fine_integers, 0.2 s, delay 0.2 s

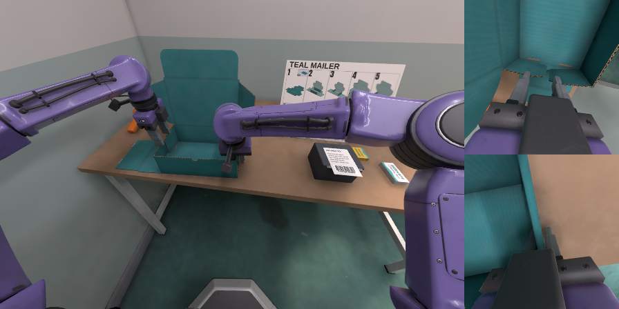R 511 -18 26, 32 -13 -94, -8 -99 11, 18. L 560 252 89, 12 -2 -99, -99 10 -12, 47. Base. Head 1 45. Camera 127 1 426, 71 1 -70, 1 -100 0
51080,-1801,2647,29753,-879,4925,1810,56011,25204,8862,-20521,22723,-1380,4730,0,0,0,115,7809

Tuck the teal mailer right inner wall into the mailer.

51355,-2273,937,29278,-609,4786,3308,56340,25269,8057,-20542,22759,-1290,4732,-11,0,0,119,7799
